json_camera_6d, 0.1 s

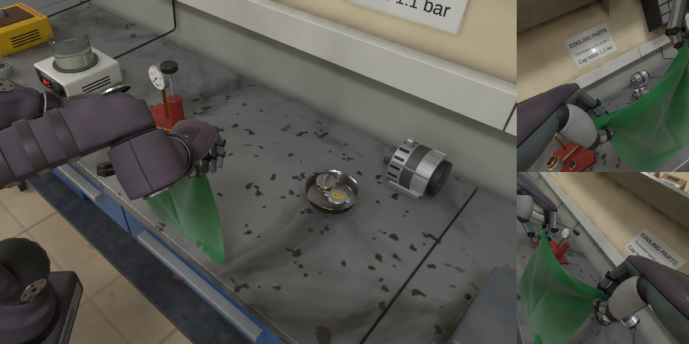R -110 -7 788, 14 44 89, 12 -90 43, 0, tips 16 37 140, 21 48 142, 4 43 141, -13 43 136, -28 45 121. L -292 -68 939, 46 60 66, -69 71 -16, 0, tips 15 -34 141, 22 -47 142, 4 -44 142, -13 -42 136, -28 -45 121. Camera 856, 0 -73 -68
{"right": {"position": [-0.110, -0.007, 0.788], "rotation": [-0.982, -0.052, 0.179, 0.125, -0.895, 0.428], "gripper": 0.000, "thumb": [0.016, 0.037, 0.140], "index": [0.021, 0.048, 0.142], "middle": [0.004, 0.043, 0.141], "ring": [-0.013, 0.043, 0.136], "little": [-0.028, 0.045, 0.121]}, "left": {"position": [-0.292, -0.068, 0.939], "rotation": [0.565, 0.379, -0.733, -0.687, 0.708, -0.164], "gripper": 0.000, "thumb": [0.015, -0.034, 0.141], "index": [0.022, -0.047, 0.142], "middle": [0.004, -0.044, 0.142], "ring": [-0.013, -0.042, 0.136], "little": [-0.028, -0.045, 0.121]}}

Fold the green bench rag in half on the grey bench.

{"right": {"position": [-0.118, 0.022, 0.801], "rotation": [-0.962, -0.168, 0.213, 0.240, -0.893, 0.382], "gripper": 0.000, "thumb": [0.016, 0.049, 0.136], "index": [0.020, 0.038, 0.138], "middle": [0.004, 0.040, 0.139], "ring": [-0.013, 0.043, 0.136], "little": [-0.028, 0.045, 0.121]}, "left": {"position": [-0.302, -0.063, 0.943], "rotation": [0.643, 0.465, -0.609, -0.661, 0.738, -0.134], "gripper": 0.000, "thumb": [0.016, -0.046, 0.137], "index": [0.020, -0.041, 0.139], "middle": [0.005, -0.040, 0.140], "ring": [-0.013, -0.043, 0.136], "little": [-0.028, -0.045, 0.121]}}
